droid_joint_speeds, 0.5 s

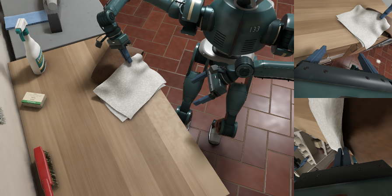R joints 74 108 -69 108 129 -82 -154, 316 -431 88, 19 53 -82, -36 -74 -56, 5. L joints 111 23 -100 109 -85 39 -162, 423 -100 125, 21 -67 -71, -95 -30 0, 101. Torso joints 310. Camera 1099 -91 940, -57 -18 -80, -32 95 2

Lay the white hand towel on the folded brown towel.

[0.01, 0.24, -0.09, -0.14, -0.01, -0.18, -0.42, 1.00, 0.00, 0.00, 0.00, 0.00, 0.00, 0.00, 0.00, 0.08, 0.000]
